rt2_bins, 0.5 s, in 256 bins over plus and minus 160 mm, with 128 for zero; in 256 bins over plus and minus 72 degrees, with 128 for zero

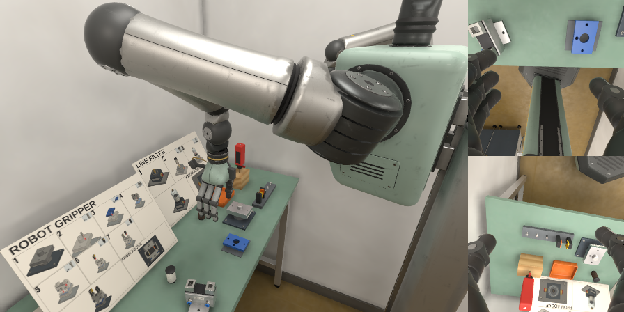R 348 -380 351, 1 1 -100, -50 86 1, 104, tips 0 -63 145, 23 98 133, 0 59 147, -23 99 133. L 410 159 256, 0 0 -100, 21 -98 0, 94, tips 0 55 145, 23 -56 147, 0 -56 147, -23 -56 147. Base. Camera -39 609 714, 59 -68 -43, -76 -66 0

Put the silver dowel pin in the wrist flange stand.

0 100 75 59 128 128 152 79 128 133 128 128 128 128 128 121 128 128 128 128 107 135 84 128 128 133 91 128 127 128 128 134 128 128 134 128 128 134 128 128 128 128
